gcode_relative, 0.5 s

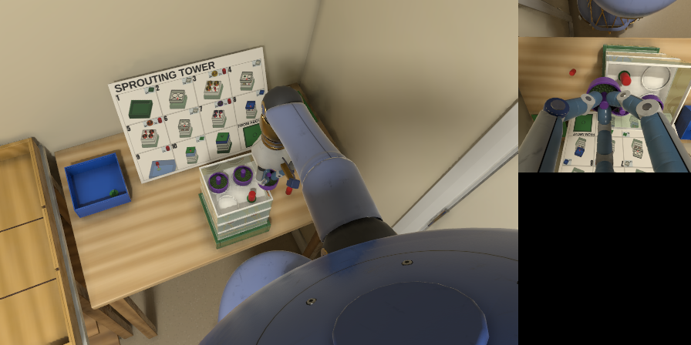R 345 -28 242, 1 -1 -100, 49 87 -1, 7, tips 0 -12 147, 9 6 147, -10 5 146. Base. Camera -35 242 1047, 42 -27 -86, -41 -91 9

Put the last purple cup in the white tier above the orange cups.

G91 G1 X0.1 Y86.3 Z-32.6 A0.0 B-0.1 C10.1 S0.0
